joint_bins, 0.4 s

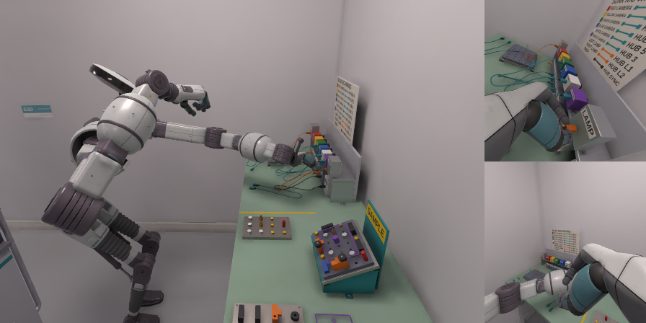R joints 113 80 -34 133 105 -65 61, 495 -205 524, 11 62 -78, 96 15 25, 9, tips 21 37 153, 23 79 155, 9 54 92. L joints 108 -1 -77 51 15 -82 163, 1069 -81 166, 83 -21 -51, -12 -97 20, 4, tips 22 -41 153, 24 -76 156, 9 -56 79. Torso joints 392. Base. Camera 579 -1358 786, 7 92 -40, 100 -9 -4

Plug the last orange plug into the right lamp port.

128 128 128 128 128 128 128 20 128 128 128 128 128 128 128 128 128 126 131 128 136 127 124 130 0 127 123 128 128 130 127 128 128 134 128 128 128 128
